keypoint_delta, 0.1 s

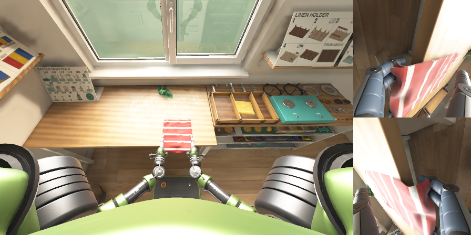R 99 878 280, -11 77 63, -12 62 -77, 101, tips 0 -97 133, 12 21 146, -12 21 146. L -90 878 278, 11 77 63, -10 -62 78, 101, tips 0 97 132, 12 -22 147, -12 -21 147. Base. Head 0 58. Camera 1646, 0 85 53, 100 0 0

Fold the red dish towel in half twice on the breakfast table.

R501487497500501503500504494t500500500i500501501m500500500 L500488498500507494500498498t500500500i500500500m500500500 B500500500
